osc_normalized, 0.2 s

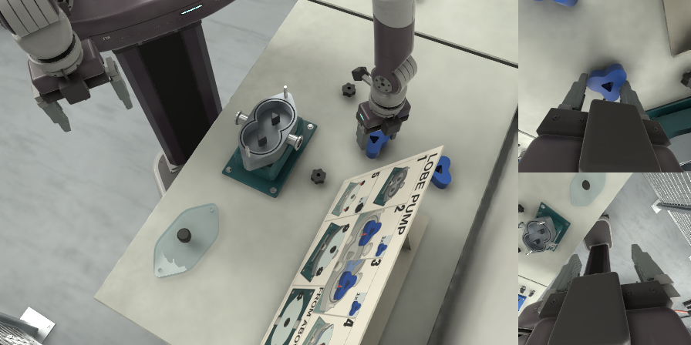R 318 -146 333, 0 0 -100, 0 -100 0, 94. L 404 365 28, 0 0 -100, -5 -100 0, 61. Base. Camera 852 -23 943, -46 11 -88, 38 92 -8

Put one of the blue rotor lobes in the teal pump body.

[0.000, 0.000, 0.000, 0.000, 0.000, 0.000, -1.00, 0.001, -0.001, 0.083, 0.000, 0.000, 0.000, -0.10, 0.000, 0.000, 0.000]
